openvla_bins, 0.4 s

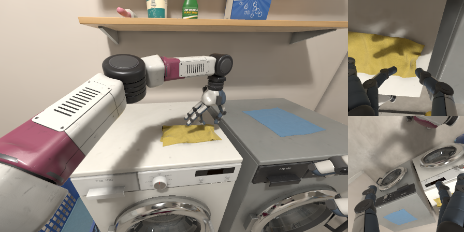R 283 109 136, 5 79 62, -95 -16 28, 126, tips 0 -76 145, 23 103 129, 0 74 147, -23 103 129. L 157 23 577, 0 88 48, 99 -7 12, 39, tips 0 29 145, 23 -102 129, 0 -27 147, -23 -102 129. Camera 1211, 0 -88 -48

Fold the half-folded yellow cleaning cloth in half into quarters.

128 128 128 128 128 128 255 128 128 128 128 128 128 128 128 128 128 128 128 90 127 116 128 128 128 80 128 128 128 128 128 128 128 128 128 128 128 128
